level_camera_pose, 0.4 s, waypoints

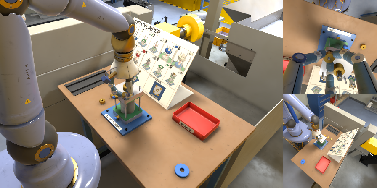R -48 484 586, 0 100 0, -44 0 90, 19, tips 0 -19 145, 14 8 144, -16 10 145. Base. Camera 646, 2 64 77, 100 -3 0
R488621397500600500456500590019t500500500i500500500m500500500 B500500500

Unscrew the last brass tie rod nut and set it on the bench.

R488621397500600500457500590029t500496500i503502500m496502500
